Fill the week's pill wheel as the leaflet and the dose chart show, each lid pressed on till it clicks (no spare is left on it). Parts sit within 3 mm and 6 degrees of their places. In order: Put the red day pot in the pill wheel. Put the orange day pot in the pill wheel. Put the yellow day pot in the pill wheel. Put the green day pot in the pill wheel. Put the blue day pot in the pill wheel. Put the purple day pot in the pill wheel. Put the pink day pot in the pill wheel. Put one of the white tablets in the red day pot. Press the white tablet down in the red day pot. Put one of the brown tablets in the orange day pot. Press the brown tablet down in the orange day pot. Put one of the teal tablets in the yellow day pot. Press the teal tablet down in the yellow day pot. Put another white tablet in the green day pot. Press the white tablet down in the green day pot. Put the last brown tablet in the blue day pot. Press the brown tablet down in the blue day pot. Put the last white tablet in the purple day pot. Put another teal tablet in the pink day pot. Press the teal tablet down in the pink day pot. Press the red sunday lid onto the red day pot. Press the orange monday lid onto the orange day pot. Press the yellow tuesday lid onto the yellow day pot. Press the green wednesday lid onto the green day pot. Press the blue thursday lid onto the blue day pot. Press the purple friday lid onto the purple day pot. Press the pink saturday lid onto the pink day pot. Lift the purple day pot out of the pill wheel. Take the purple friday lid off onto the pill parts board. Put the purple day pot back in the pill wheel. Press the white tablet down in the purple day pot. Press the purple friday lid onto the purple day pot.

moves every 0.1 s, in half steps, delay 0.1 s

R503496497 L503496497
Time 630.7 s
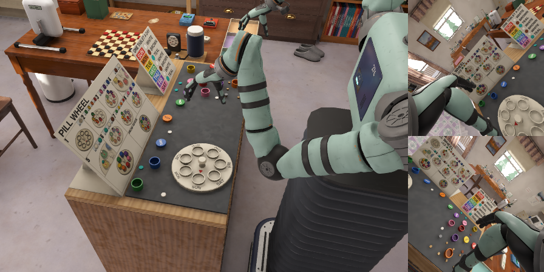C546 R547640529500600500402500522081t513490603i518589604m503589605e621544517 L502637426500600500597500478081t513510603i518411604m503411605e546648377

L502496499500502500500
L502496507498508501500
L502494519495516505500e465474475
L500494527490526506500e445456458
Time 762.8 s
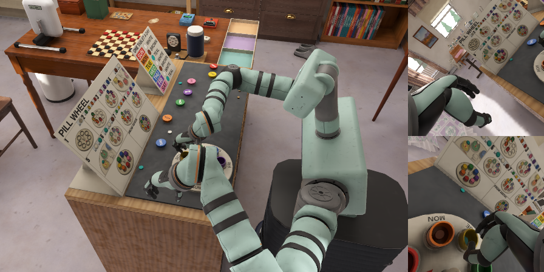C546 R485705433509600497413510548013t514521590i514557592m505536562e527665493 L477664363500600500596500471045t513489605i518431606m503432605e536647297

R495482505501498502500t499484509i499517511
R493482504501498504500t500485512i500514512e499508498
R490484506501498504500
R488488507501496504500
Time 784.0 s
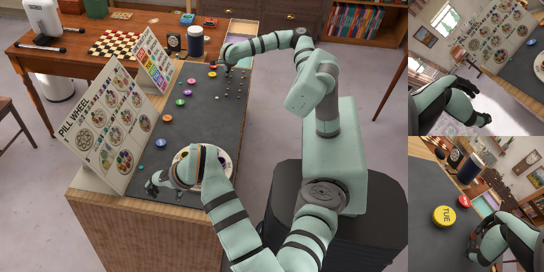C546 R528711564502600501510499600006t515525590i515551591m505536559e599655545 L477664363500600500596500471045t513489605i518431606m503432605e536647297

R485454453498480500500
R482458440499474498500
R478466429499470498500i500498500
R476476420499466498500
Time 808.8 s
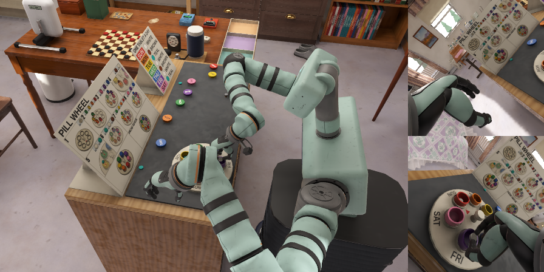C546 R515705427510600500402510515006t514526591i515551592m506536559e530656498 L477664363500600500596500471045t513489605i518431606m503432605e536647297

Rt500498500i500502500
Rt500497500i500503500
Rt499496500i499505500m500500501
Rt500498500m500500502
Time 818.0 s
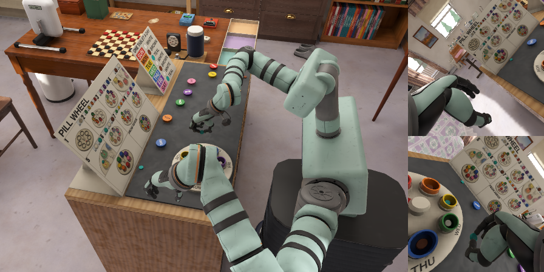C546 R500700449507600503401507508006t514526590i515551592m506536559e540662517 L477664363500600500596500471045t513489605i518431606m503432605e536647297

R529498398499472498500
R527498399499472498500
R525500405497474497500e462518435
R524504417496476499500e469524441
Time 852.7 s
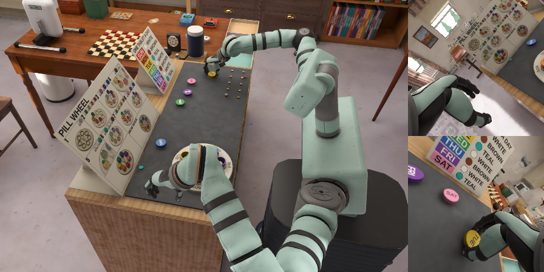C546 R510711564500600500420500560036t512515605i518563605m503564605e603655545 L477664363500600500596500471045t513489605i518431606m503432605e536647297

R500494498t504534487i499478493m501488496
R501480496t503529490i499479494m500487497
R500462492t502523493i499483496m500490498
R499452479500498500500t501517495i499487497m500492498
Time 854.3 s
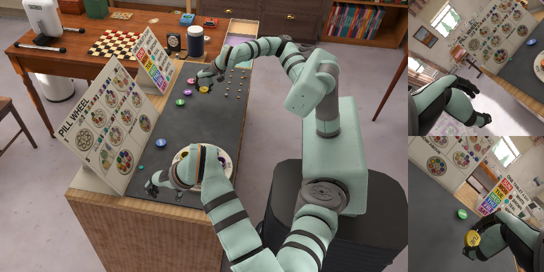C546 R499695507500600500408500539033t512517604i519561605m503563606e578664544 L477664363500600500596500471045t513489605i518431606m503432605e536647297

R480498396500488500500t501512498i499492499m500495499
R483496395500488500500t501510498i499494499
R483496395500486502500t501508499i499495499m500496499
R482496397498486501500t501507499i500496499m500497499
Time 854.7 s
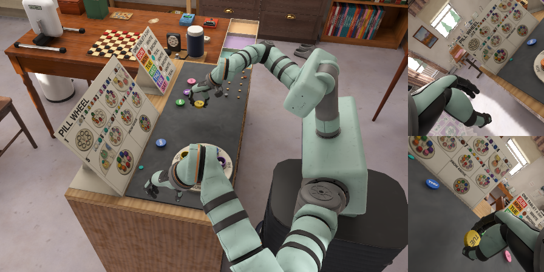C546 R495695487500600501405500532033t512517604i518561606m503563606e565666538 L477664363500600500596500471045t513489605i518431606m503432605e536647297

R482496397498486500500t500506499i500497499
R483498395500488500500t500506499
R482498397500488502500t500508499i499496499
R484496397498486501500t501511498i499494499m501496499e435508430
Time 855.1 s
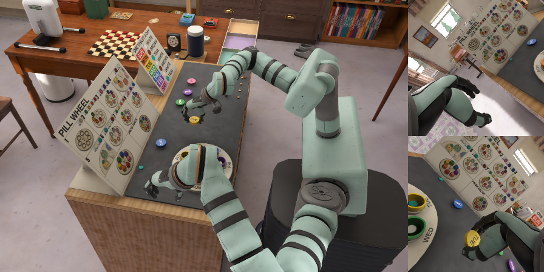C546 R490695461500600501402500521034t513516605i518562605m503563605e544665522 L477664363500600500596500471045t513489605i518431606m503432605e536647297

R484496399498486501500t501515497i499492498m501494498e440510426
R484500405500488502500i500491499e450510428
R488502417500490502500e460510435
R491508434498492500500
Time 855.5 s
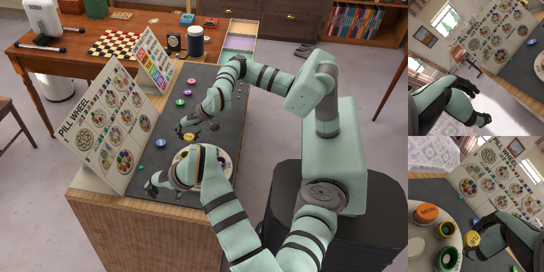C546 R487695442500600501401500513033t513516604i518561605m503563605e534666510 L476664363500600500596500471045t513489605i518431606m503432605e536647297

R492512451498494501500
R495512470498496501500t500512498i499494499m500495499
R500510484t500510498m500496499
R501506494t500509498i499495499
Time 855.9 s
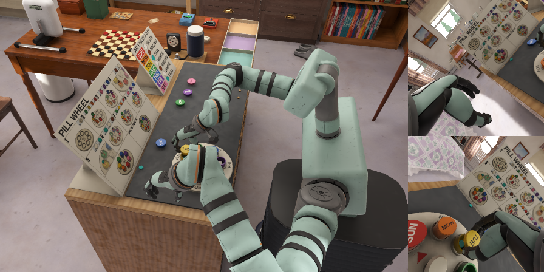C546 R485699432500600500400500509033t513516605i518561606m503563605e530667500 L476664363500600500596500471045t513489605i518431606m503432605e536647297

R502502500500498502500i499496499
Rt501508499m500497499
Rt501510499i500495499m500496499
Rt501513498i500492499m500495499
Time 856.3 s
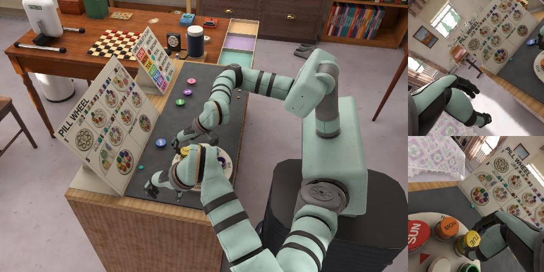C546 R485700431500600500400500508034t513516604i518562605m503563605e529669500 L477664363500600500596500471045t513489605i518431606m503432605e536647297

Rt501515497i500491498
Rt501514497i499492498
Rt500512498i499493499
R503498503t500510498i499495499m501496499
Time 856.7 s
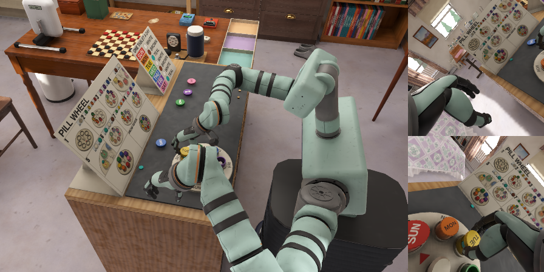C546 R485700431500600500400500508033t513517604i518561605m503563605e529669500 L477664363500600500596500471045t513489605i518431606m503432605e536647297

R503498505
Rt500509499
Ri500495499
R504496501
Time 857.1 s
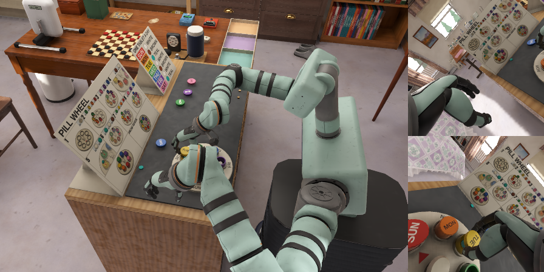C546 R485700432500600500400500508034t512516605i518561605m503563605e530669500 L477664363500600500596500471045t513489605i518431606m503432605e536647297

hold
R504502501
R504510501t500508498i500496499m500497499
R504512501
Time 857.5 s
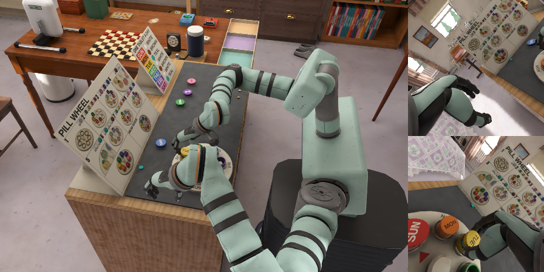C546 R485701431500600500400500508034t512516605i518561605m503563605e530670500 L477664363500600500596500471045t513489605i518431606m503432605e536647297

R502510500t500507499i500497500
R502508500t501509498i499495499m500496499
R502508500t501515497i499491498m500494498
R502508500t502517496i499489497m500493498
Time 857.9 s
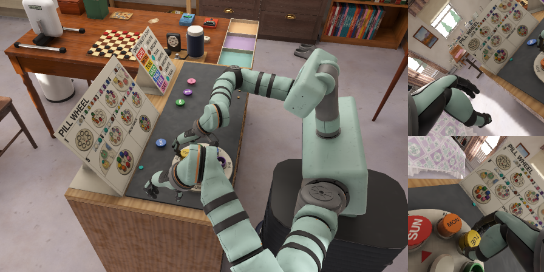C546 R485703431500600500400500508034t512517604i518562605m503563605e530671500 L477664363500600500596500471045t513489605i518431606m503432605e536647297

Rt502518496m501492498
Rt502520495i499488497
Rt501510498i499493499m501496500
Rt501502500i500498500m500498500
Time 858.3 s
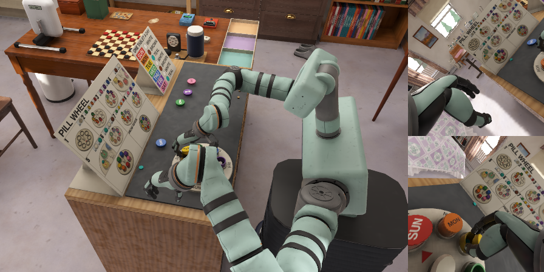C546 R485704431500600500400500508024t513523603i518558604m503561604e530672500 L477664363500600500596500471045t513489605i518431606m503432605e536647297

Rt500495501i500503501m500501501
hold
hold
Rt500497501m500499500
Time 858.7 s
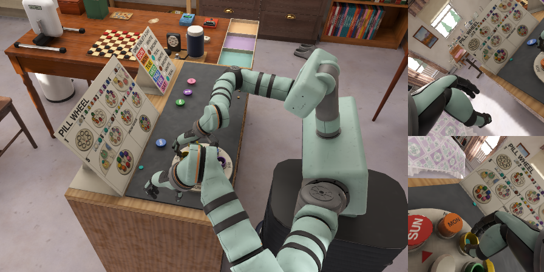C546 R485704431499600500400499508027t513521604i518558605m503561605e530671500 L477664363500600500596500471045t513489605i518431606m503432605e536647297

Rt500500501i500500501
Rt500500501i500502500
R504498501t500501500i500500501
R504492501
R500488502
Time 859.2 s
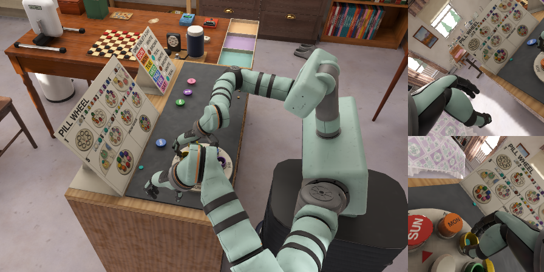C546 R485703431499600500400499508029t513519605i518559605m503561605e530671500 L477664363500600500596500471045t513489605i518431606m503432605e536647297

R497490505
R497494505t500498500i500502499m501500500
R500500502
hold
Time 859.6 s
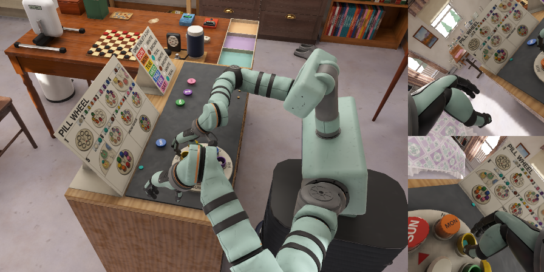C546 R484702432500600500400500508028t513519605i518559606m503561605e530671500 L477664363500600500596500471045t513489605i518431606m503432605e536647297

hold
R504490501
R504482501
R503476503502498500500
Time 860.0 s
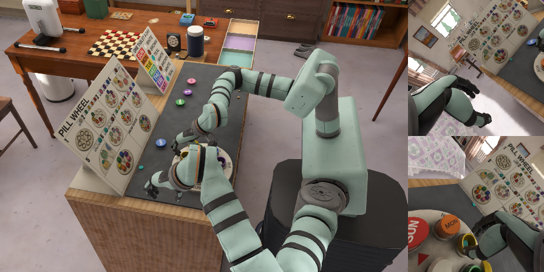C546 R484702432500600500400500508030t513518605i518561605m504561605e530671500 L477664363500600500596500471045t513489605i518431606m503432605e536647297

R503474505504496501500
R504472507508494502500
R508470510514490503500
R509472513518488502500
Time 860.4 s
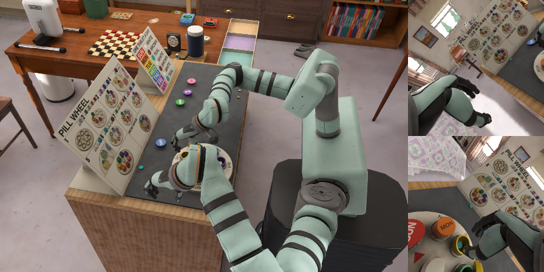C546 R484697433499600503400499505031t513518605i518561605m504561605e530667500 L477664363500600500596500471045t513489605i518431606m503432605e536647297

R511474513522484503500
R513480515526480504500
R514486518526480504500
R514492520528480505500
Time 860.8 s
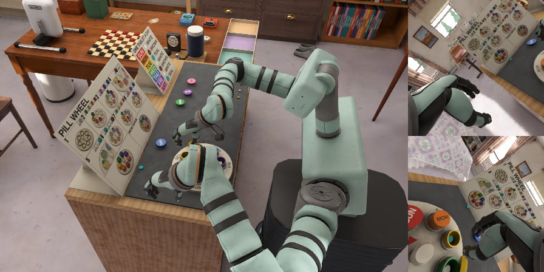C546 R486692436495598519400496492031t513518605i518561605m504561605e530662501 L477664363500600500596500471045t513489605i518431606m503432605e536647297

R514498520528480505500
R514500520528480505500
R514498520528480505500e502512509
R514498518528480505500
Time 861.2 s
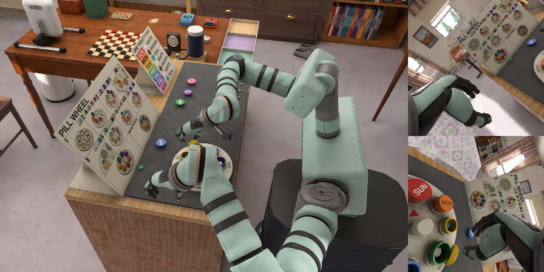C546 R488692441486592538403495476031t513518605i518561605m504561605e531661502 L477664363500600500596500471045t513489605i518431606m503432605e536647297

R514502518526480504500
R513504515522482503500
R509504513518486502500
R508504510514490503500
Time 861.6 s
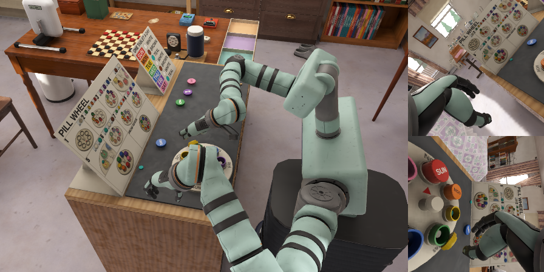C546 R490692445476582552408498461031t513518605i518561605m504561605e532662504 L477664363500600500596500471045t513489605i518431606m503432605e536647297

R506504508510494502500
hold
R503498503
R503498503500500500500
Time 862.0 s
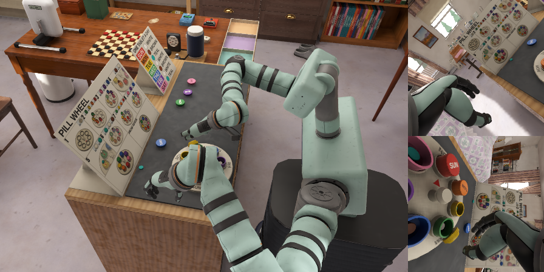C546 R491693446472578556410500456031t513518605i518561605m504561605e532663505 L477664363500600500596500471045t513489605i518431606m503432605e536647297

hold
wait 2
Rt500497500i499505501m500497498
Rt500488501i498514502m500486489
Rt500479500i496522500m501478474
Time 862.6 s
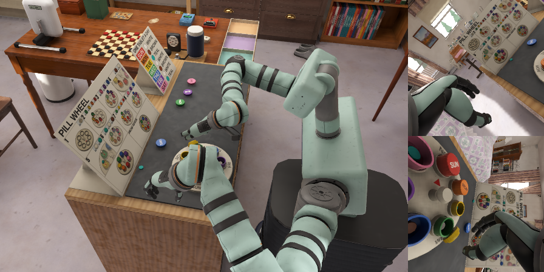C546 R491694447472578556410500456032t513517605i517563606m504559604e532663506 L477664363500600500596500471045t513489605i518431606m503432605e536647297

Rt500475499i496523498m501479466
Rt500481498m501489471
hold
Rm500499493
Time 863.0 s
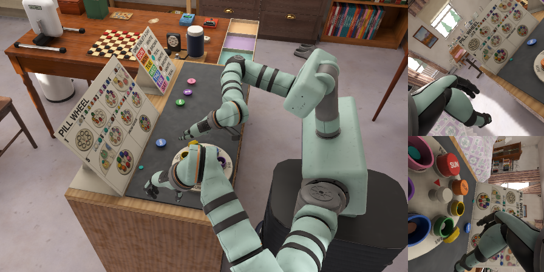C546 R491694447472578556410500456058t512491604i513588604m505536569e532663506 L477664363500600500596500471045t513489605i518431606m503432605e536647297

Rm500500496
Rt500502501i499498501
R504500499t500508501i499493501
R504504499t500513501i499489501
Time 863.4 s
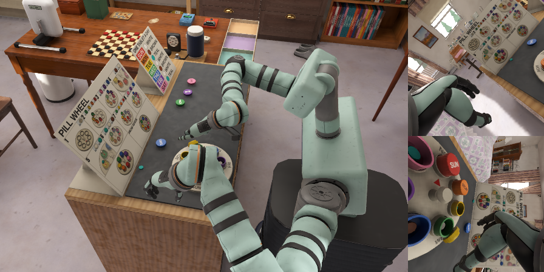C546 R491694447472578556410500456060t512490603i513588604m505536563e532663506 L477664363500600500596500471045t513489605i518431606m503432605e536647297

R502510499i500488501
R502514500t500509500
R504516501t500506499i500494499
R504518501t500503498i500498499
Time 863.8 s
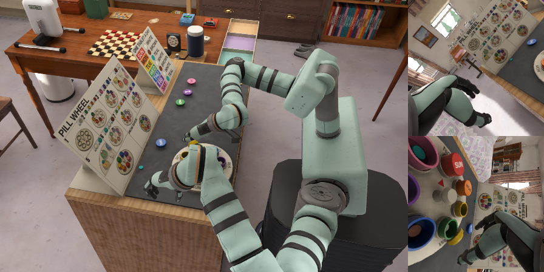C546 R491697446472578556410500456038t513505605i512573606m505536563e532666505 L477664363500600500596500471045t513489605i518431606m503432605e536647297

R504520501t500501499i500498499
R504520501t500503500i500497500m500500499
R502518500t501514499i501486499m500500498
R502516500t500504500i500496500m500500499
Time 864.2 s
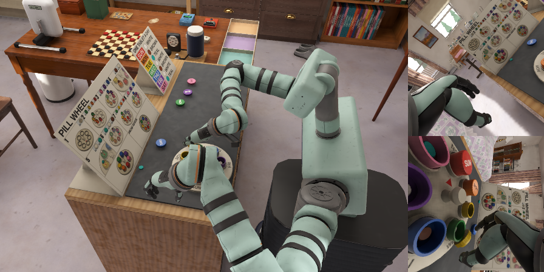C546 R491702446472578556410500456034t512507604i512570605m505536563e532668505 L477664363500600500596500471045t513489605i518431606m503432605e536647297

R504514501t500499500i500503500
R504512501m500500501
R504508501
R502504500
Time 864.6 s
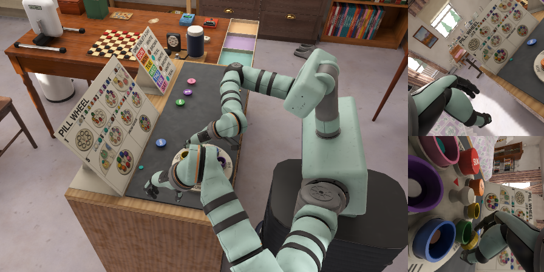C546 R491705446472578557410500456032t513509604i513570605m505536562e532671505 L477664363500600500596500471045t513489605i518431606m503432605e536647297

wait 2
Rt500504500i500497500
Rt500506500i500494500
Rt500506500
Rt500505500i500495500
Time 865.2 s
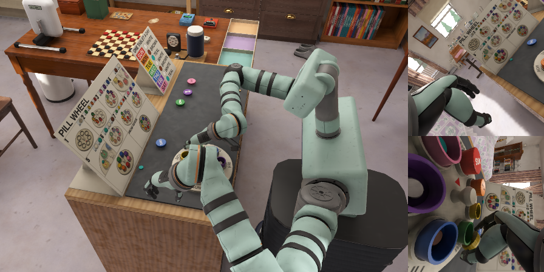C546 R491706446472578556410500456029t513511604i513568605m505536562e532672505 L477664363500600500596500471045t513489605i518431606m503432605e536647297

Rt500504500i500495500
hold
Rt501519496i502481496m500500498
Rt503533488i504468488m500500497
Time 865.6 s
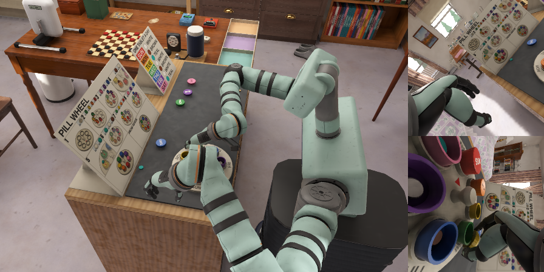C546 R491706446472578556410500456023t513514605i513564605m505536562e532672505 L477664363500600500596500471045t513489605i518431606m503432605e536647297

Rt504536486i505465485
Rt504532488i503468487m500500497
R504498501t506528491i498470489
Rt506524493i500474492m500500497
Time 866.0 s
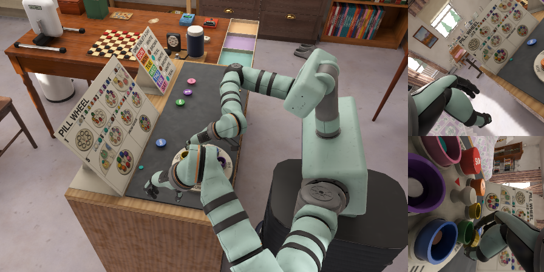C546 R491706446472578556410500456019t510518604i516562605m505536559e532672505 L477664363500600500596500471045t513489605i518431606m503432605e536647297

Rt504518496i499481495
Rt506511498i494487497m500500497
R503494503t505508499i499490498
R501492504t502506499i500493499m501500498
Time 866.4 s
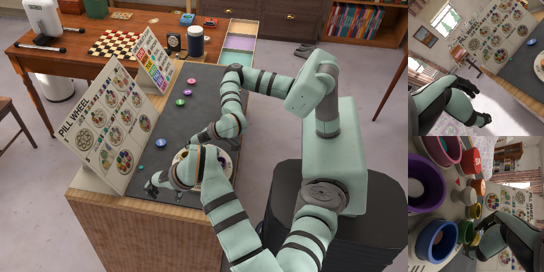C546 R491706446472578556410500456021t513516604i513562605m505536556e532672505 L477664363500600500596500471045t513489605i518431606m503432605e536647297

R501490504498500500500t500505499i501495499m500501498
R503490505496500499500t498505499i500496499m500501500
R504490507492502498500t498508499i501493499
R503490511488504499500t499512498i502489498
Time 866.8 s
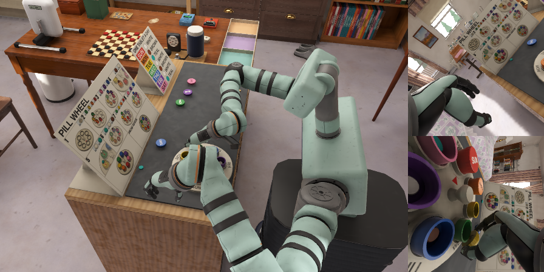C546 R491705447473579555410500456022t515515604i512563605m505537554e532671506 L477664363500600500596500471045t513489605i518431606m503432605e536647297

R502490517482506498500t500518496i503482496
R501490521476508496500t501521495i503479495m500500499
R502492525470508495500t501520495
R504492528468510494500t501519496i502481496m500500498
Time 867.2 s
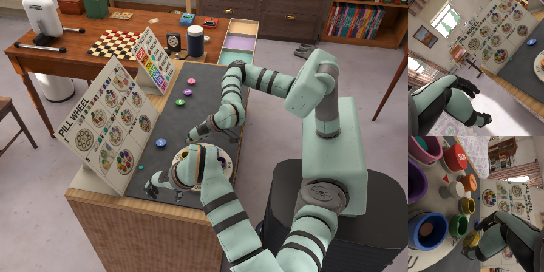C546 R491703450478587543408496461021t514516604i513562605m505537554e537673514 L477664363500600500596500471045t513489605i518431606m503432605e536647297

R504494528467510494500t500517496i502484496e533526541
R504496528467510494500t500515497i502486497e536530540
R503496530467510494500t500511498i502489498
R503496530467510494500t500509499i501491499
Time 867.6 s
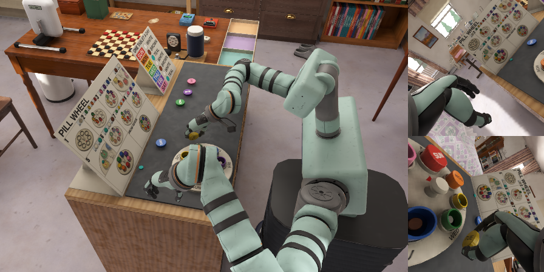C546 R491703455484596524405492469021t514516604i512562605m505537553e543676521 L477664363500600500596500471045t513489605i518431606m503432605e536647297

R503498530467510494500t500508499i501493499
R504498528467510494500t499507499
R504498528467510492500i500493499m500500501
R504498528465510491500t499506499i500494499
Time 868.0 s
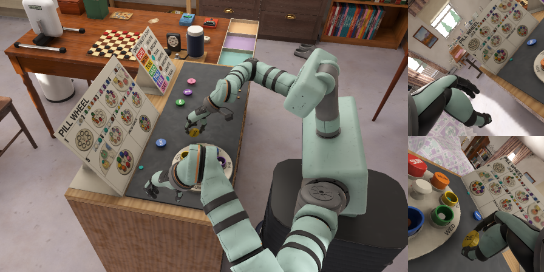C546 R492703460490599500403490478022t513515605i513563606m505537553e552680530 L477664363500600500596500471045t513489605i518431606m503432605e536647297

R504498528465512493500t500506499m500500502
R503498530467512494500
R503500530467510494500t501507499i501493499
R504500528467510494500t500509499i501492499
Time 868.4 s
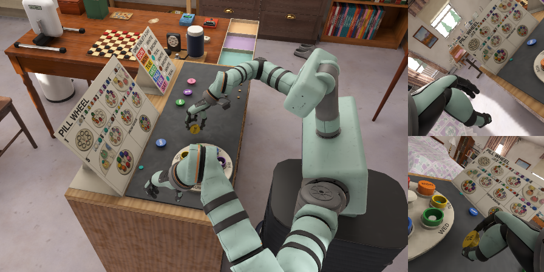C546 R492703465495597474401492489022t513515605i512563605m505537554e561684536 L477664363500600500596500471045t513489605i518431606m503432605e536647297

R504500528467510494500t501510498i502490498m500500499
R504500528467510494500t500511498
R504500526467510494500i501490498m500500498
R504500526467510494500t501511498i501489498e535526509
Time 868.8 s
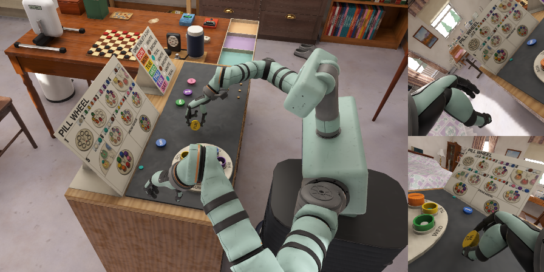C546 R492703471497587451400495498022t513516604i513562605m505537554e571687540 L477664363500600500596500471045t513489605i518431606m503432605e536647297

R504500526467510494500t501514497i501486497e533528506
R504502526467510494500
R504506526468510494500
R504512524470510495500t501513498i501487498
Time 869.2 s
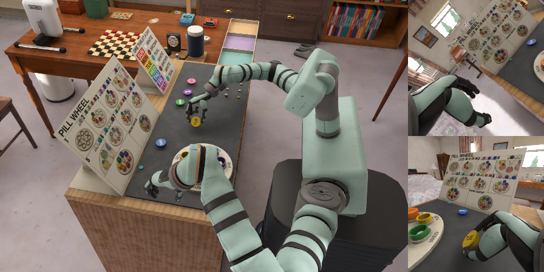C546 R493703476496572430400501507021t513516604i513562605m505537553e579692542 L477664363500600500596500471045t513489605i518431606m503432605e536647297

R503518519474508496500
R504520516479506495500t501512498i502488498
R503520511484506496500t501510498i502489498
R502518507490504498500t500508499i501492499
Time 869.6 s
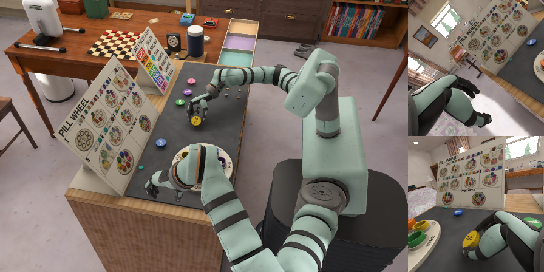C546 R493707480494557418401507512022t513516604i512562606m505537553e585698542 L477664363500600500596500471045t513489605i518431606m503432605e536647297

R501512502t500506499i500493499m500500501
R502504499498500500500t500506499i500494499m500500502
R502502499t500505499
R502502499t500504499i500496499
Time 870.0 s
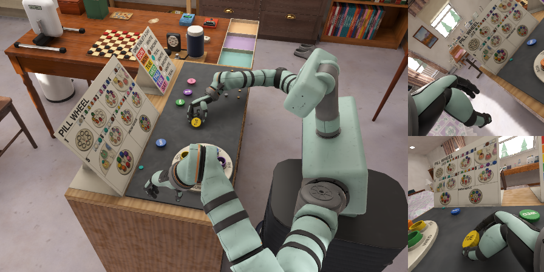C546 R493710481493553415401509513022t513515604i512563606m505537554e587700542 L477664363500600500596500471045t513489605i518431606m503432605e536647297

Rt500502500i500499500m500500499
Rt500500501i500501500
Rt500499500i500501500
Rt500498500i500502500
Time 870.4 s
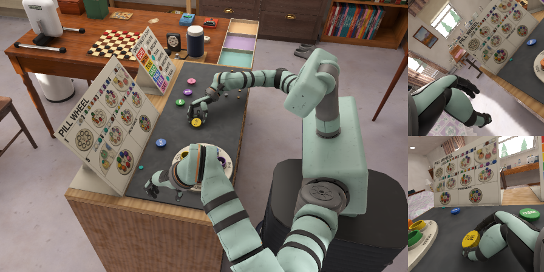C546 R493710481493553415401509513024t513514605i512563606m505537554e587701542 L477664363500600500596500471045t513489605i518431606m503432605e536647297

Rt500498500i500503500
R502496500t500495500i500506500m500500501
Rt500493500i500508500m500499505
Rm500500505
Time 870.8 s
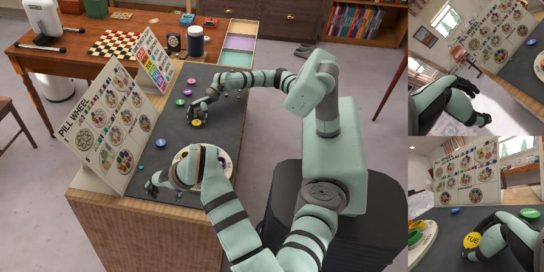C546 R493710481493553415401509513028t513512605i512567605m505537553e587701542 L477664363500600500596500471045t513489605i518431606m503432605e536647297

Rm500500505
Rm500500505
hold
hold
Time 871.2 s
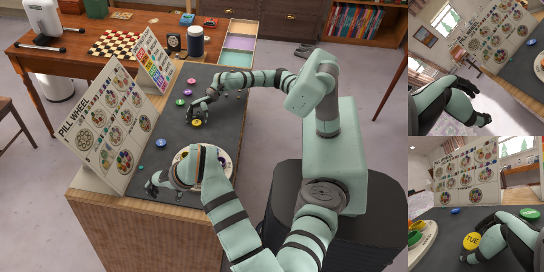C546 R493710481493553415401509513036t513506605i512573605m505537560e587701542 L477664363500600500596500471045t513489605i518431606m503432605e536647297

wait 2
R500498498
hold
R502496499
hold
